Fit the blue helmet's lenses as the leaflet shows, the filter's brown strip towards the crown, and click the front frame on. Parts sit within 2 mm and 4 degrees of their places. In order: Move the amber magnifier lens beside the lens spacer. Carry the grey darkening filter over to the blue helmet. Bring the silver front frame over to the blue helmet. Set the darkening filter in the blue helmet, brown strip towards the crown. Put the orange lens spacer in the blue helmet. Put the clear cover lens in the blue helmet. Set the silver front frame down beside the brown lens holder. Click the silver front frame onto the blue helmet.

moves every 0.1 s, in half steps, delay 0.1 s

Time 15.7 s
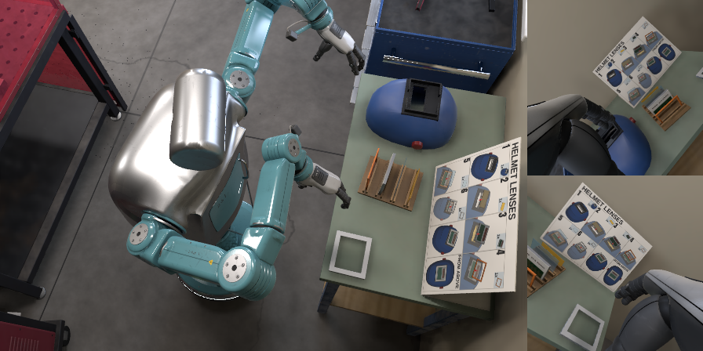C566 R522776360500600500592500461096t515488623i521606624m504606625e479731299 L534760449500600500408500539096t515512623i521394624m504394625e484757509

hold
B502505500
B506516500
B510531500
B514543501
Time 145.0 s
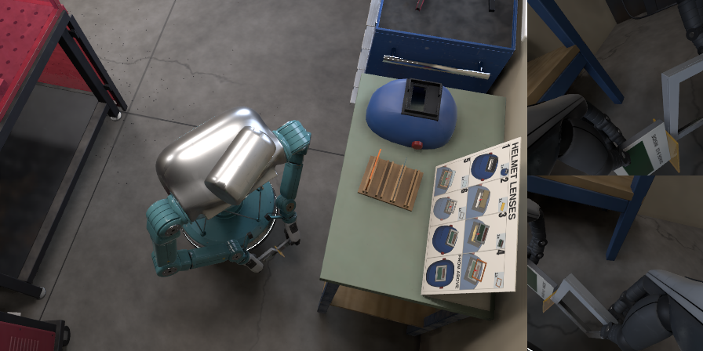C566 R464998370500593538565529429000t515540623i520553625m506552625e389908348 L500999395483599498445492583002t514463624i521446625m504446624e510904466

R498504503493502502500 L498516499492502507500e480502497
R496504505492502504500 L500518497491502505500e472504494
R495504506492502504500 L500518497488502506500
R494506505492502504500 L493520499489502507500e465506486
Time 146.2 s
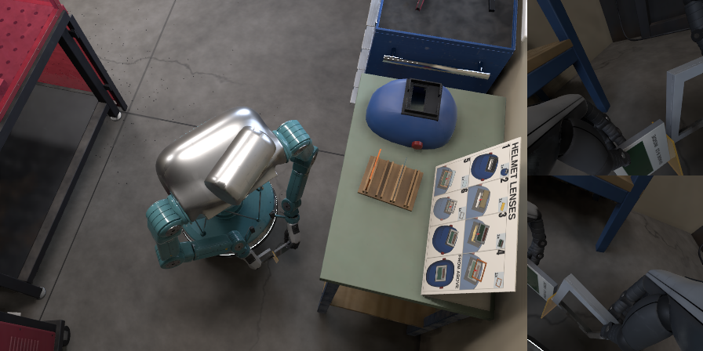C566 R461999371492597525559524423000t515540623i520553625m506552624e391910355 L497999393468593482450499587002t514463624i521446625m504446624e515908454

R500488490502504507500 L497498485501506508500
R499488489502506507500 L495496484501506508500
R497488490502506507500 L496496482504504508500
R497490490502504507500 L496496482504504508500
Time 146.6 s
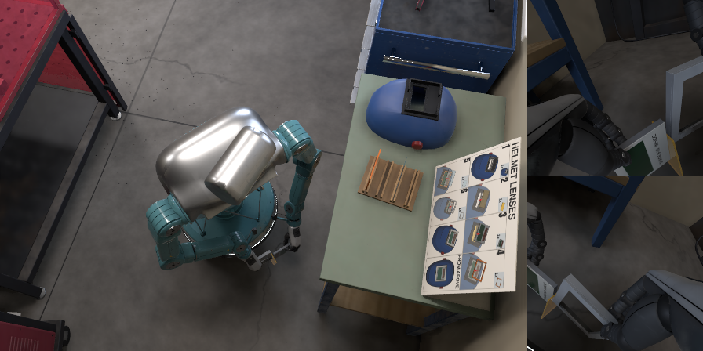C566 R460998369488596526554529421000t515540623i520553625m506552624e391910355 L496999389462591485454495588002t515463625i522446625m503446624e518908451

R499488489502504507500 L499492482501504508500
R500484487502504507500 L496490482501504508500
R500480487502504504500 L490484480
R498476486503502502500 L493476479502502504500e447502532
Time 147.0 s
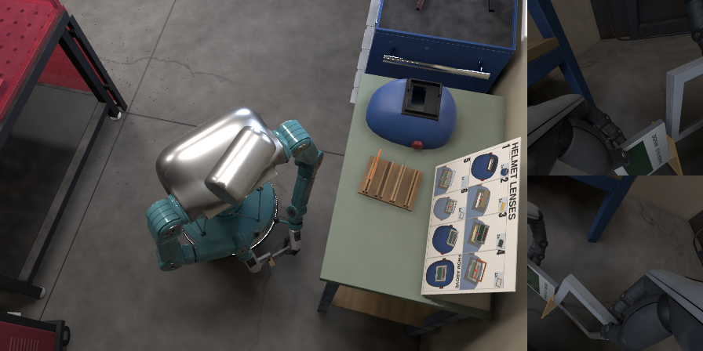C566 R460994367484595528550533420000t516540623i520553625m506552624e391910353 L495999386457589488457491590002t515463625i522446625m503446624e520908449

R497474488 L496472482500502503500e412502538
R497476490 L504476495e408500530
R498480493 L503478500501500498500e431496520
R497476490503500500500 L502472494e449494514
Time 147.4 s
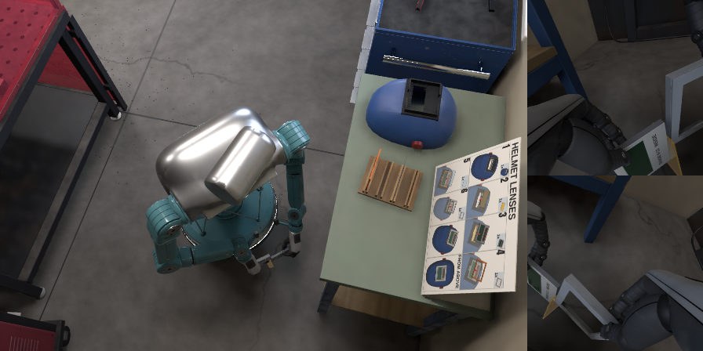C566 R459989364483594529549534420000t516540623i520553625m506552624e389909351 L495999383455589489458490590002t515463625i522446625m503446624e505909455

R498468486504500498500 L500464487501500498500e451492510
R497466485 L498462486503500500500e453492509
R497466485 L497462488504498498500e464492510
R495466484503500500500 L497462488e477492513
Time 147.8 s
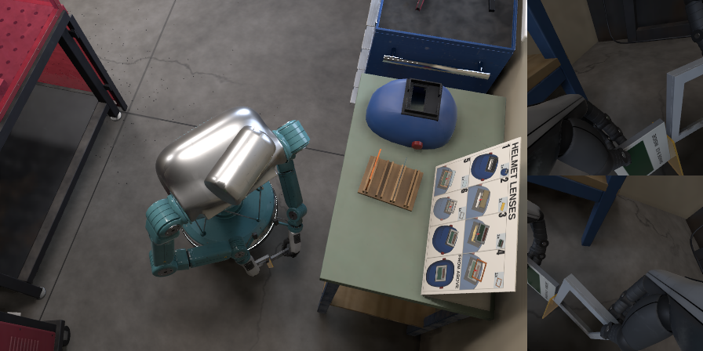C566 R458983361484594531550535420000t516540623i520553625m506552624e386908348 L495999381456590491458489590002t515463625i522446625m503446624e494907458

R495466484504500498500 L498460486501500498500e486494512
R495466484 L497462485e490494510
R498466486501500498500 L495464486503500500500e493496509
R498470486501500498500 L497466488e497496508
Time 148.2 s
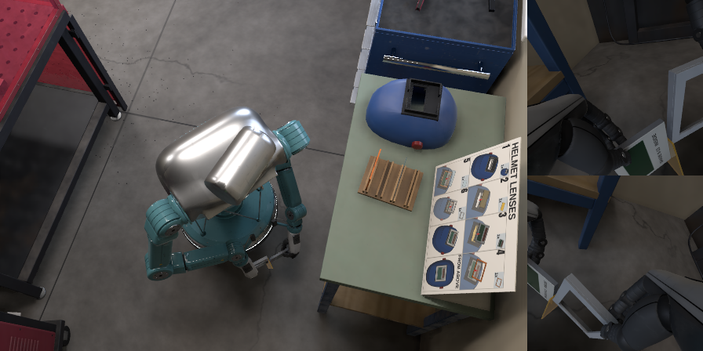C566 R458975358485593532550536421000t516540623i520553625m506552624e383906344 L494993378458590492457488590002t516463625i522446625m503446624e490906460

R499476489503500500500 L499472489e498496506
R499482492 L498478493500500500500e501498506
R498488496 L498486496e505500506
R500494500501500498500 Le505500504
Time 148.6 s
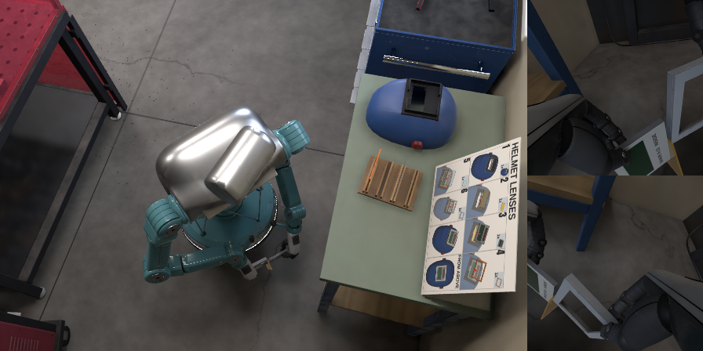C566 R457970356485593533550536421000t516540623i520553625m506552624e381904341 L494987376458591493457487589002t516463625i522446625m503446624e489905462

R500498500 Lt506462480
hold
hold
R504516501503500500500 L502510504503500500500e513502500
R509534502504498498500 L505526509504498498500e522504497
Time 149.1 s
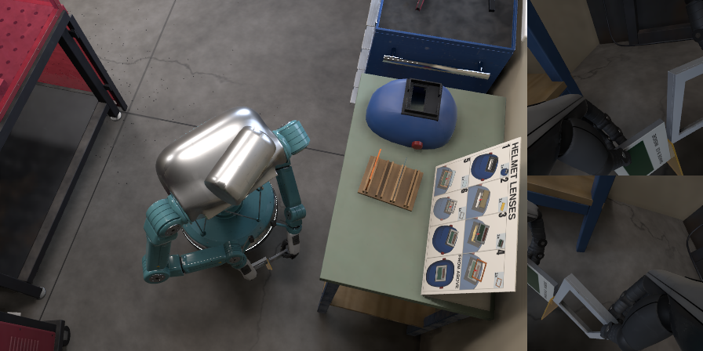C566 R457970356485593534550536421000t516540623i520553625m506552624e381904341 L494987376458591493457487589002t515463624i522446625m503446624e490905462

R515552504506496495500 L512542514507496498500e528508494
R518566506509494495500 L515554517508494496500e522510484
R519572507511494496500 L515558517509494495500e510510477
R521572506509494495500 L515558517509494495500e502510471
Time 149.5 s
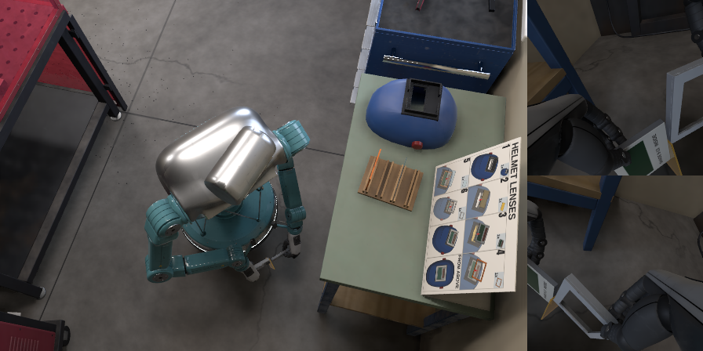C566 R460981357486591538553539425000t516540623i520553625m506552624e384906342 L496996379460592496454484588002t515463624i522446625m503446624e494906460

R519574507509494495500 L517558518511494496500e500510470
R518572506511496493500 L517556518511494496500e503510467
R518568506509496495500 L517554518510494497500
R515562507508496496500 L512552517507496498500
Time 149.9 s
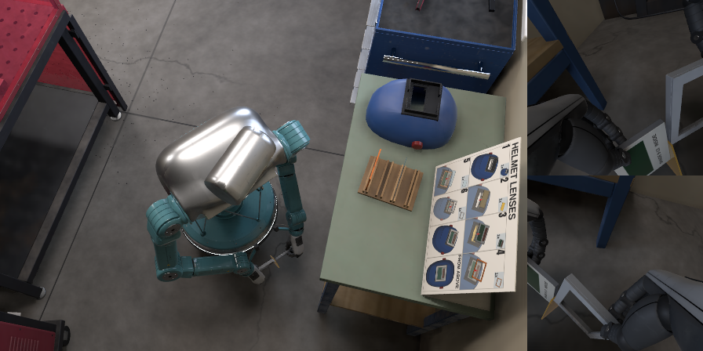C566 R464996359487589544557543430000t516540623i520553625m506552624e392908344 L500999383464593502450479584002t515463624i522446625m503446624e495909454

R507546508 L505540514504498498500
R497530510502498497500 L499526512504498498500
R491518515 L492516514
R488512519500500500500 L488512519500500500500
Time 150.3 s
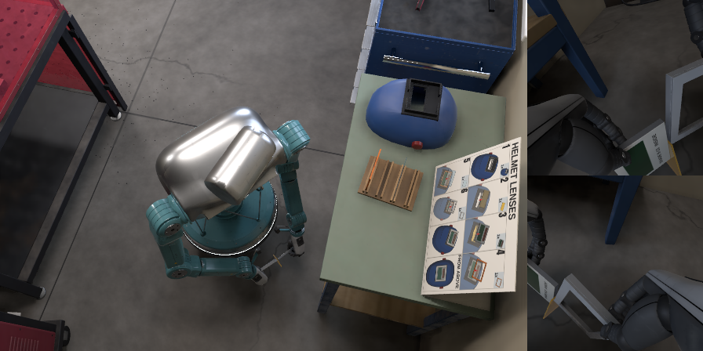C566 R466999360488587547560545433000t516540623i520553625m506552624e399909346 L501999386465593505448476582002t515463624i522446625m503446624e497910448

R486508522 L484508521
R484508521 L484506521
R487506517 L487504517
R491504511e497500500 L492504514
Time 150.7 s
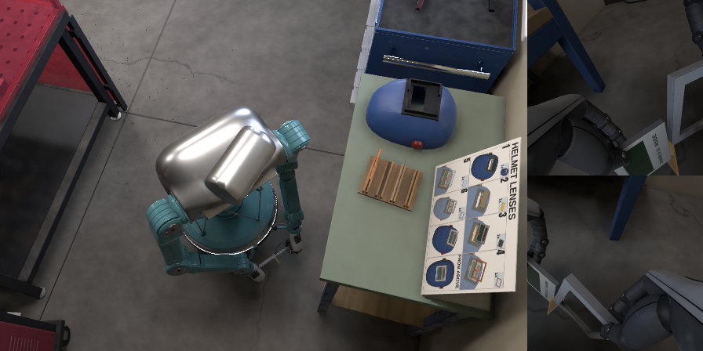C566 R463999365488587547560545433000t516540623i520553625m506552624e398910350 L498999390465594505448476582002t515463624i522446625m503446624e496910449

R497502508
L498500503
hold
R500500500
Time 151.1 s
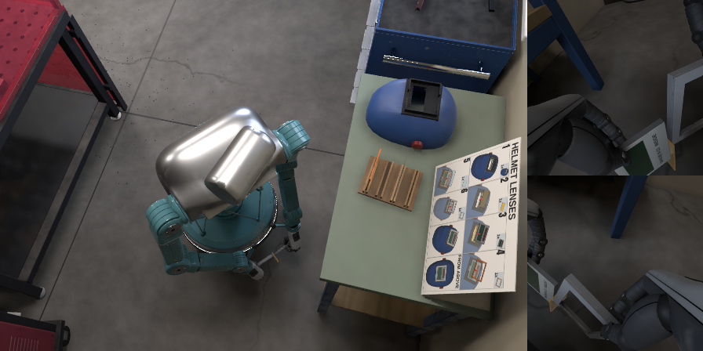C566 R462999366488587547560545433000t516540623i520553625m506552624e397910350 L497999392465594505448476582002t515463624i522446625m503446624e496910450

L500500500
R498500499 L502502501
R496502499 L503502502
R493504499499500502500 L505502504500502500500
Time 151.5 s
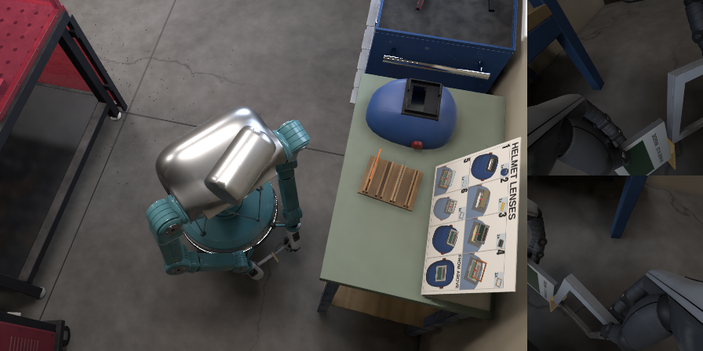C566 R461999366488587547560545433000t516540623i520553625m506552624e397910350 L497999392465594505448476582002t515463624i522446625m503446624e496910449

R490504500 L506500505
R490504500497498500500 L506500505500502500500
R493504499 L504502505500502500500
R496506502
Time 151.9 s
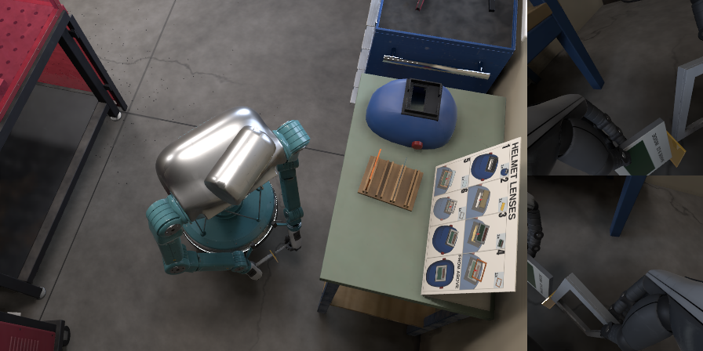C566 R459999366487588546560544433000t515540623i520553625m506552625e396910350 L498999393465594505449476583002t515463624i522446625m503446624e497910450

R500510503499500502500 L502504501
R504514505 L500506500
R504518505496500502500 L500508500
R504522505 L498506499500502500500
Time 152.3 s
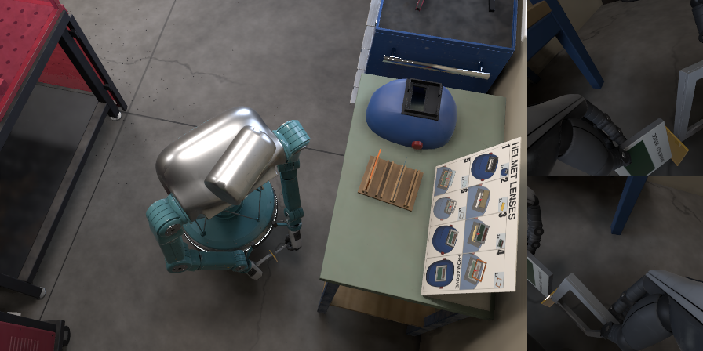C566 R460999367486588545560544433000t515540623i520553625m506552625e398910352 L498999394465594505449476583002t515463624i522446625m503446624e498910449

R504522508496500502500 L500506500
R504522505 L503508500
R504522505496500502500 L501508498
R504524505 L500506497t505462480i497524487m502513493
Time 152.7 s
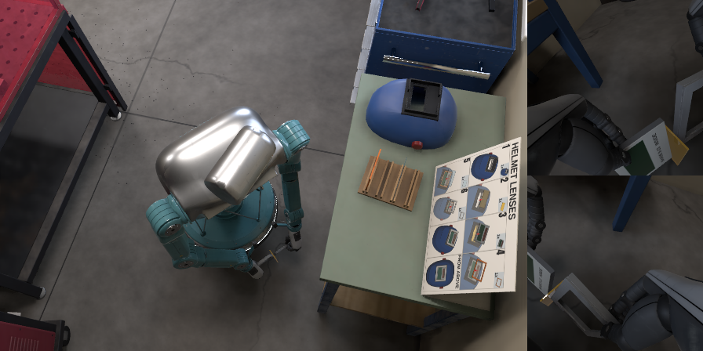C566 R460999368485589543559543432000t515540623i520553625m506552625e403911355 L498999394465594506450476583002t515463624i522446625m503446624e500910447

R504524508497498500500 L500506497502500501500
R504524505496498502500 L501506498
R504522505 L500506500500502500500
R502516507497500500500 L502506501500502500500
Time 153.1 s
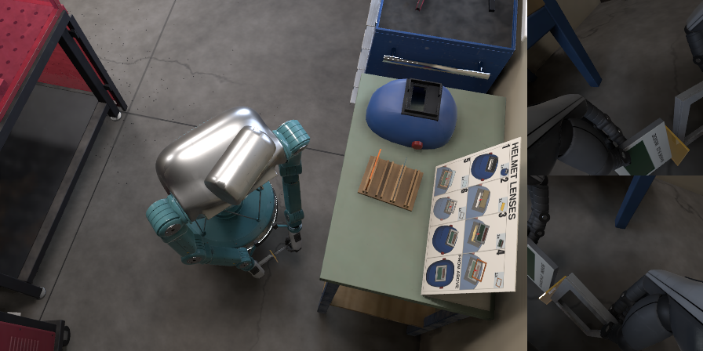C566 R461999369483590540559542431000t515540623i520553625m506552625e411911359 L498999393465593506450476583002t515463624i522446625m503446624e501911445

R501510506 L503504500
R500506503499500502500
R500502500
Rt506537477i498477488
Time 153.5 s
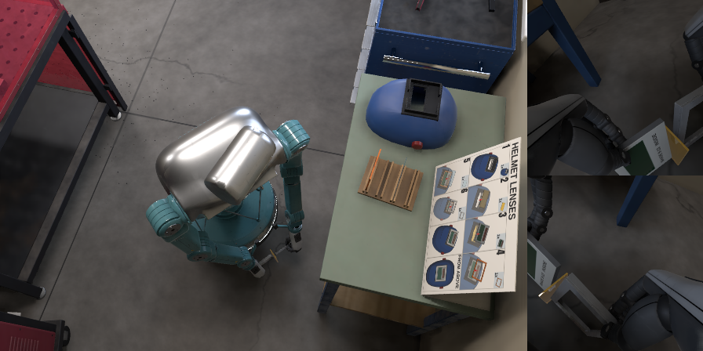C566 R461999370483590540559542431000t515540623i520553625m506552625e416911362 L499999393465594507451476583002t515463624i522446625m503446624e502911443

hold
Ri498478489m499489495
Ri497480490m499488494
hold
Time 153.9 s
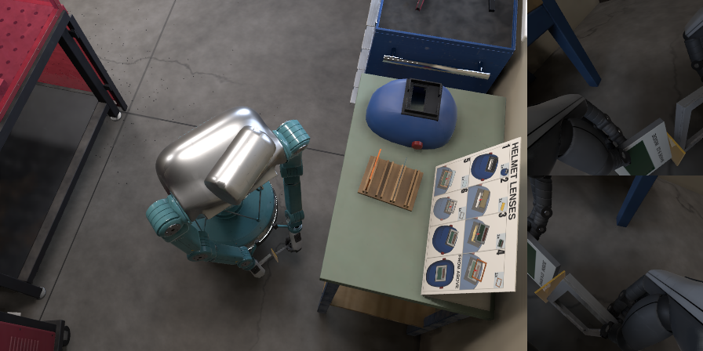C566 R461999370483590539559542431000t516540623i522553625m506552625e416911362 L499999393465593507451476583002t515463624i522446625m503446624e502911443

L498502499
R502500501499502502500t505537478m498486493 L498502499502500501500
R503500502498502503500 L497504498503502502500
R505500504496502505500m499489494 L497506498504502501500
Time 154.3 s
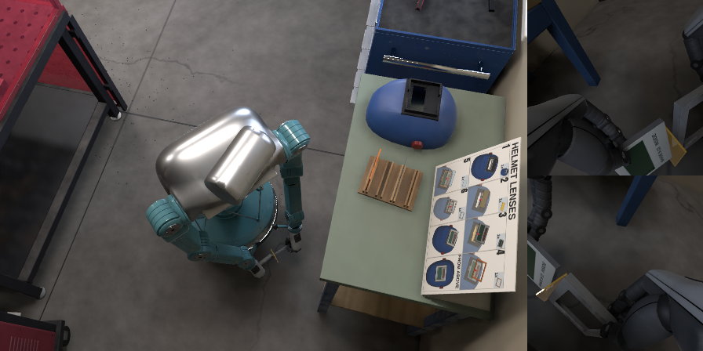C566 R461999370482590539558542430000t516540623i522553625m503552625e416911362 L498999393465593508451475583002t515463624i522446625m503446624e502911443

R508500503495502506500m502498499e520498503 L497508498504502501500
R508500503495504506500e523496503 L495508496504502501500
R505500504496504505500i497479489m501493497e524496506 L495508496504504501500
R504500505496502505500t505536478m501490495e521494509 L496506495504504501500
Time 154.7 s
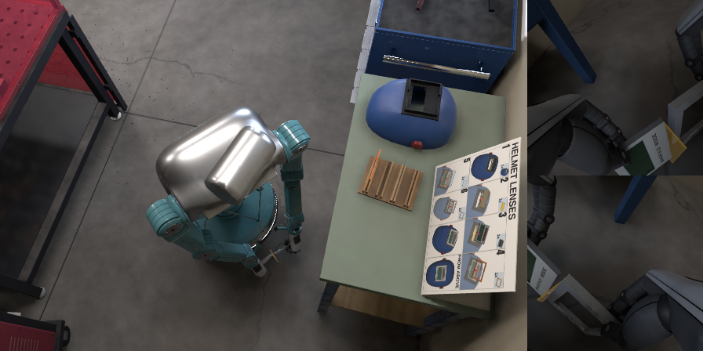C566 R462999371479591537555542428000t516540623i522553625m503554626e420910363 L497999393464593511452472583002t515463624i522446625m503446624e503912439

R503500502498502503500e516496505 L498506496503502502500
R503500502500502500500e506500499 L497504498503500502500
R500500500502500497500e495502494 L498502499
R500500500505500494500e487504490 L497502500500500503500
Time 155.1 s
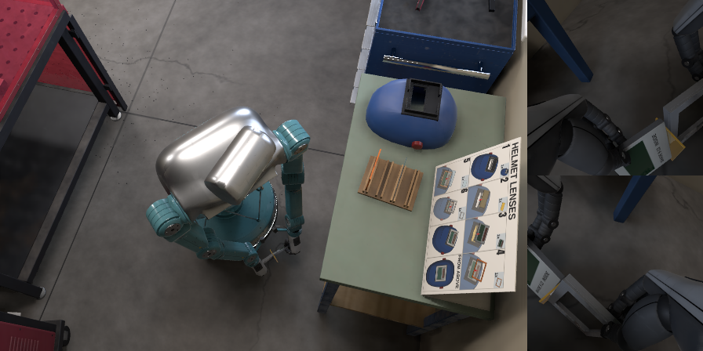C566 R463999372478591536553542426000t516540623i522553625m503553625e423909364 L497999392463592514454469583002t515463624i522446625m503446624e504912436

R503500500503500492500e486504492 L498500499
R503500502503500492500 L500500497499500502500
R502500501505500494500 L497500498498500503500
R503498502
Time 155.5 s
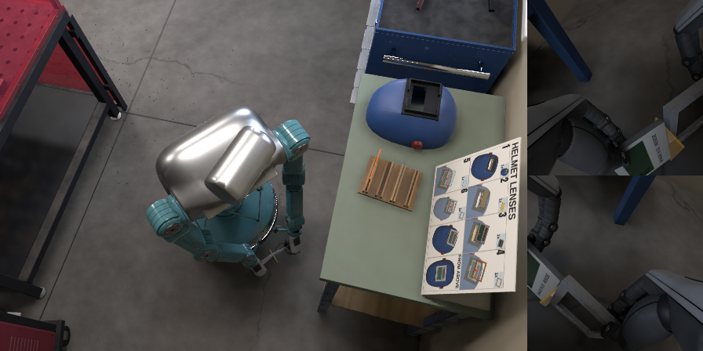C566 R462999371482591538555541428000t516540623i522553625m503553625e421910363 L497999392462592513454469583002t515463624i522446625m503446624e505912435

R505498504502500497500 L497498498
L495498496
hold
hold
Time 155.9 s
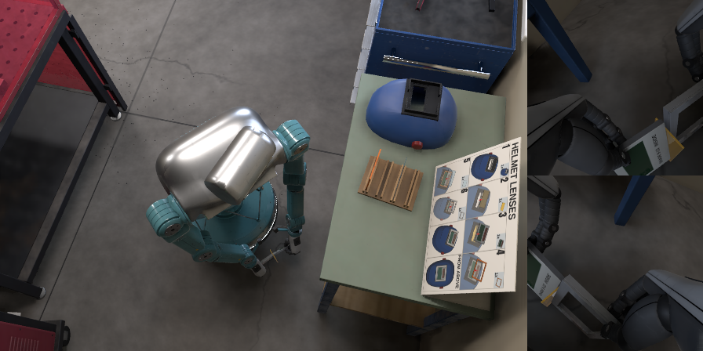C566 R462999372483591539556541428000t516540623i522553625m503553625e420910362 L497999392462591513455469583002t515463624i522446625m503446624e506912435

R504496501 L495496496
R504492501 L495492496
R507486501 L495486496
R508480499 L498480496
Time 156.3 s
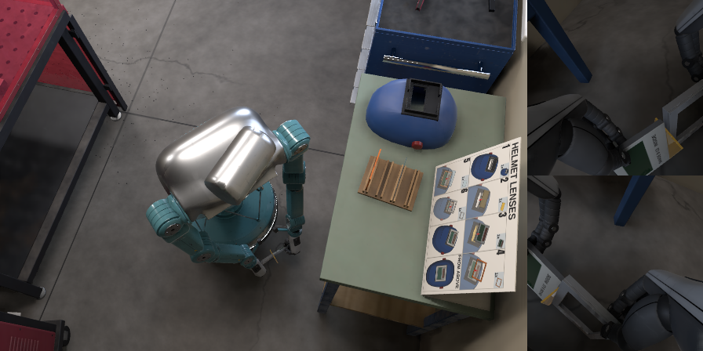C566 R462999371483591539556541428000t516540623i522553625m503552625e418911361 L497999392462591513455469583002t515463624i521446625m503446624e505912436

R508476499 L499476494
R508474499 L499474494
R508472499 L501472496
R507470501 L501470496
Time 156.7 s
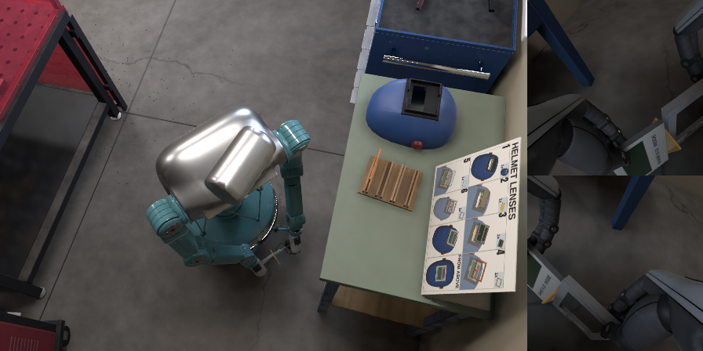C566 R463999370483591539556541428000t516540623i522553625m503552624e412911358 L497999391462591513455469583002t515463624i521446625m503446624e502911443

R507470501 L501470496
R508470499 L501472496
R507472501 L501474496
R506476499 L498476496
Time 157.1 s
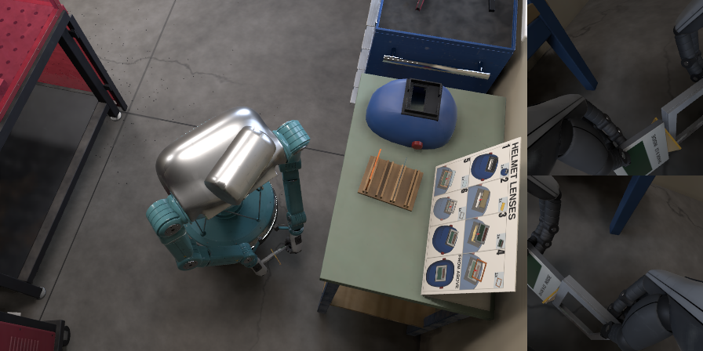C566 R464999370483591539556541428000t516540623i522553625m503552624e407911354 L498999390462591513454469583002t515463624i521446625m503446624e500910449

R504482501 L497482498
R503490500t504536479i497478489m501492497 L498488499
R504494501
L498498499
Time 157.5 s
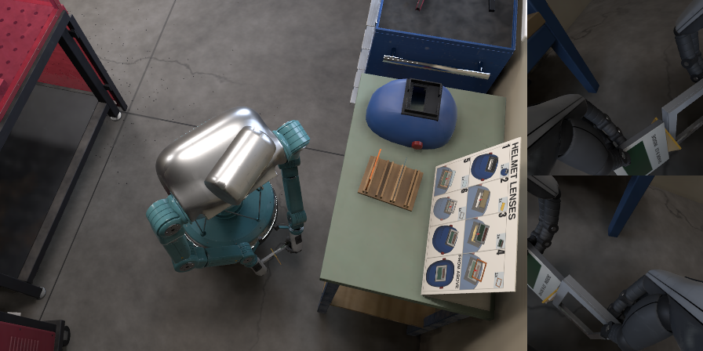C566 R464999369483591539556541428000t516540623i522553625m503553625e404911353 L498999390462591513455469583002t515463624i521446625m503446624e499909452

hold
hold
hold
R503492502 L497492498
R503484502e491498488 L497484498
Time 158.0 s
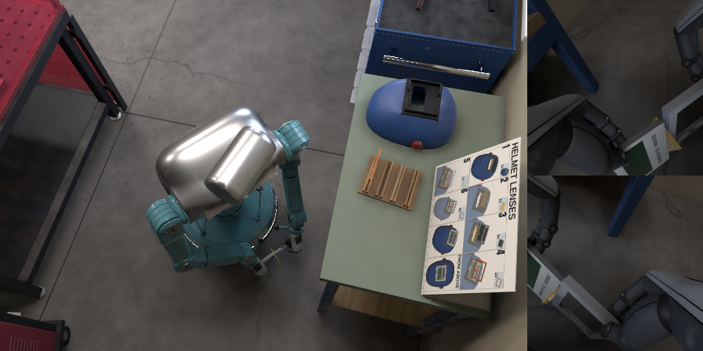C566 R464999369483591539556541428000t516540623i522553625m503553625e404911353 L498999390462591513455469583002t515463624i521446625m503446624e499909452

R503470502e483496482 L497472498
R504460501 L498460496
R506452499 L498452496
R506450499 L498450496e504488534
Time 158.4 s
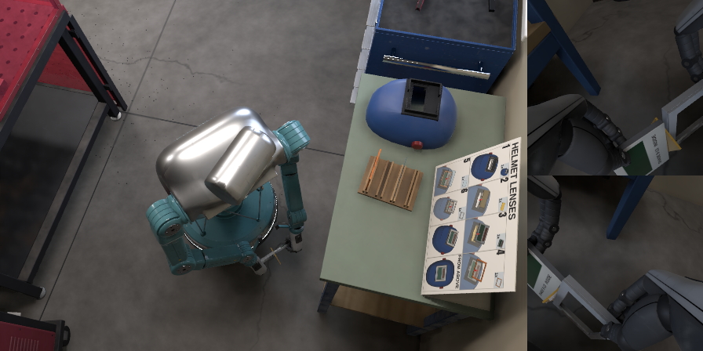C566 R464999369483591539556541428000t516540623i522553625m503552625e400910350 L498999390462591513455469584002t515463624i521446625m503446624e498908456

R504448501 L498448496e517488533
R506446502 L498448499e514488531
R504448501 L498446499
R504448501 L498446499
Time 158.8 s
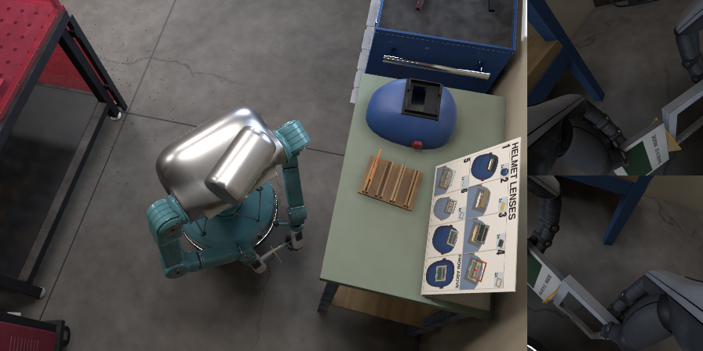C566 R465995369483591539556541428000t516540623i522553625m503552625e396909346 L498997389462592513454469584002t515463624i521446625m503446624e499906463

R504448501 L500446497
R507448501t504536479i497477488m501491496e491494485 L498448499t506462480i498525486m502514493
R504450501e492494484 L498452499
R504454501501500498500e493496487 L498458499
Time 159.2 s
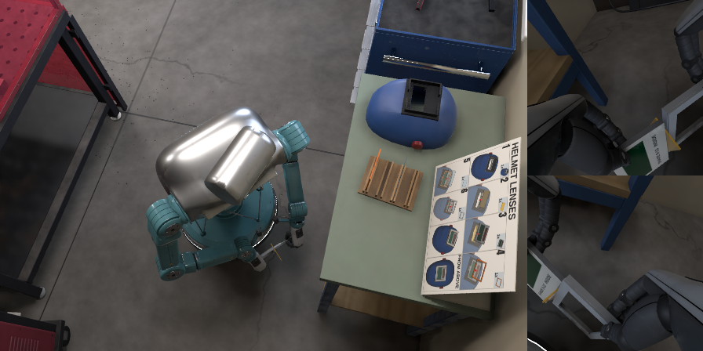C566 R465984369484591539556541428000t516540623i522553625m503552625e393908344 L499986389462592513454469584002t515463624i521446625m503447624e499903468

R503466500 L498468499
R503478500 L498476499
R503488500
hold
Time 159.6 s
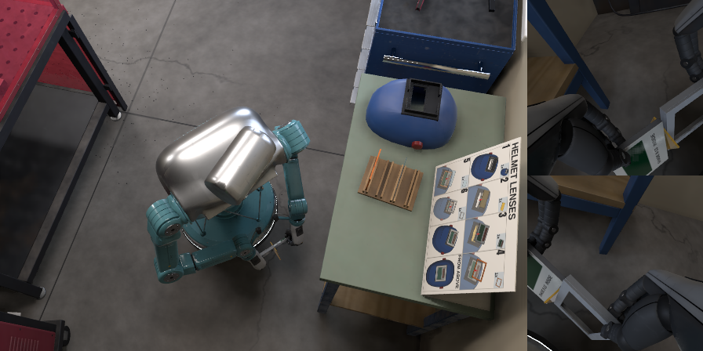C566 R465977369484591539556541428000t516540623i521553625m503552625e391907342 L499979389462591513455469584002t515463624i520446625m502447624e498902471

hold
hold
R503494502t503536479i497476487e495498509 L500494497
R503484502e488492529 L500484497e497490500
R504472501500500497500e484482543 L500472497498500499500e493478502
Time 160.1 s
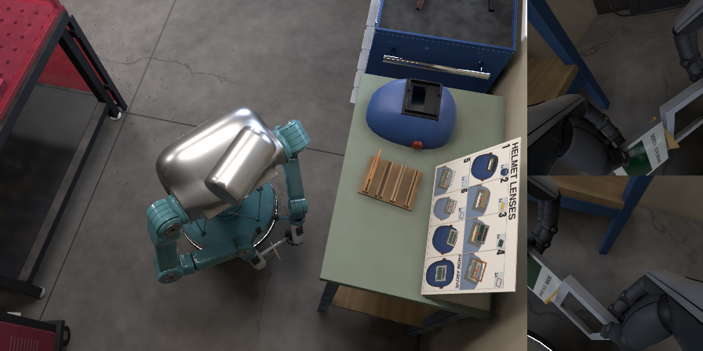C566 R465976368484591539556541428000t515540623i521553625m503552625e391907343 L499979389462591513455469583002t515463624i520446625m502447624e498902471

R503460500e483470548 L500460497e490470503
R503450500e485464549 L500450497e492464504
R503444502e487462546 L498444499499500502500e494462505
R503450502e492462537 L498450499e494464505
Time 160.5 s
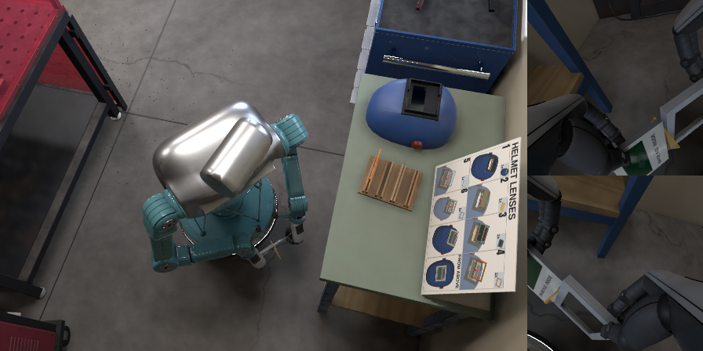C566 R465967368484591539556541428000t515540623i522553625m503552625e388902352 L499970388462592513455470584002t515463624i520446625m502447624e497896471

R502458501e494462531 L498456499e493466502
R502460501e495462529 L498458499e496466502
R502460501e496462528 L497462500e496466502
R503460502e498462526 L497462500e496466502
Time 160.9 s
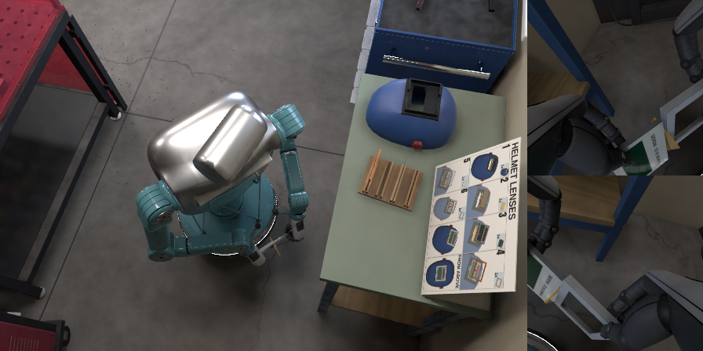C566 R466958368484591539556540428000t515540623i522553625m503552625e387893359 L499960388462592512455470584002t515463624i520446625m502447624e496888472

R503460502e499462524 L498460499e496464502
R500460503e498460526 L498460499e497464500
R500460503e498460526 L497460500e494464501
R502458504e498460529 L497458500e494464501
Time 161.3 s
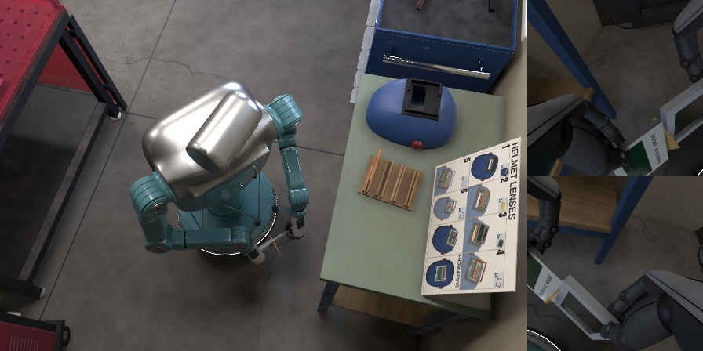C566 R465949368484591539556540428000t515540623i522553625m503552625e386885364 L499952388462592512455470584002t515463624i520446625m502447624e496881472

R502460504e500460530 L497460500e497462500
R500464503e501460531 L497464500e497462500
R502472504e504460534 L496472502502500501500e497464498
R501484506503500500500e504474534 L496482502t505462479m503514492e495474496
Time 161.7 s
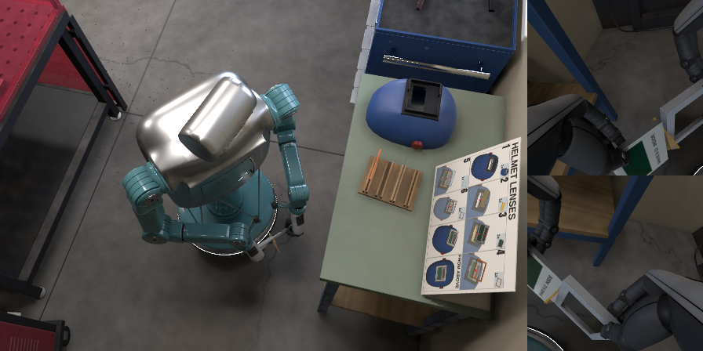C566 R465940368484591539556540428000t515540623i522553625m503552625e386876370 L499943388462592512455470584002t515463624i520446625m502447624e495873472

Re503490525 L497494500
hold
Lm499512493
hold
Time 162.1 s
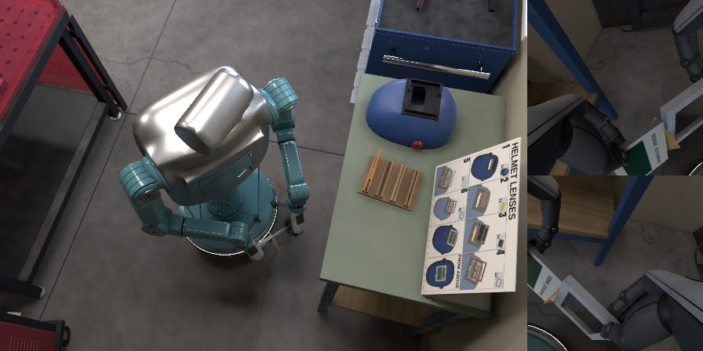C566 R465939369484590540556542428000t515540623i522553625m503552625e387873375 L499942389462592513455469584002t515464624i520446625m507447624e494869472

hold
hold
L498496499
R502492501e501494508 L498492499
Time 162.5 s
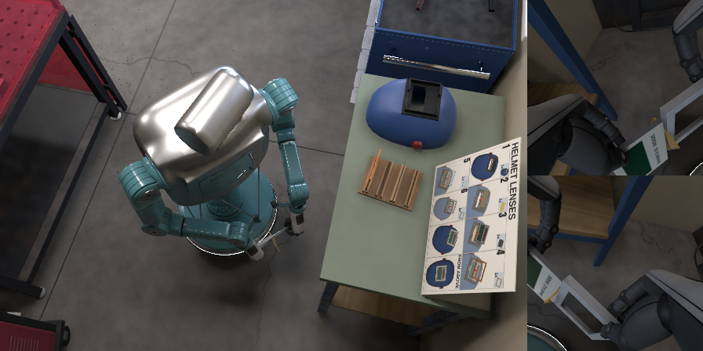C566 R465939369484590539556541428000t515540623i522553625m503552625e387873375 L499941389462592513455469584002t514463624i520446625m503447624e494869472

R503482500e502486517 L500484497e497486500
R504474501e504478518 L500474497e497478500
R503468502e502470517 L498466499e497472500
R503460502498500499500e502462517 L498460499e499464502
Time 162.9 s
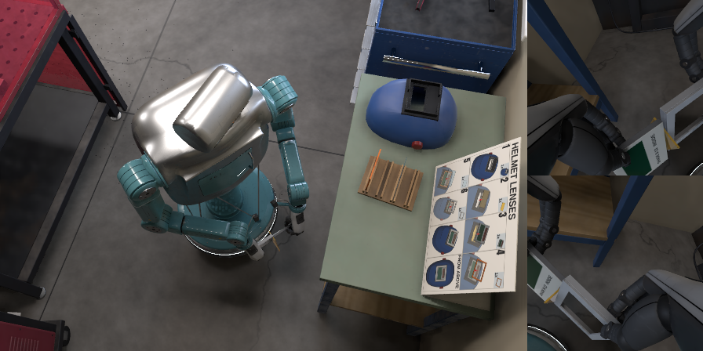C566 R465935368484590539556541428000t515540623i522553625m503552625e387870377 L499938389462592513455469584002t514463624i520446625m503447624e494867472

R502452501e501458516 L498454499e498460503
R502446501e501458516 L498448499e498460503
R502450501501500498500e502458514 L498450499e496460505
R503454502e503458512 L498452499e498460503
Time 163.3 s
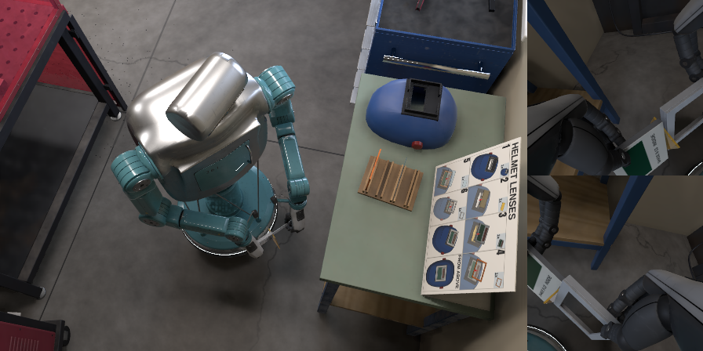C566 R465925368484591538556540428000t515540623i522553625m503552625e388862380 L499928389462592513455470584002t514463624i520446625m503447624e494859472

R503456502e503458510 L498456499e496460502
R502458501e503458510 L498458499e497460500
R502458501e503458510 L498458499e497460500
R502460501e503458510 L498458499e497460500
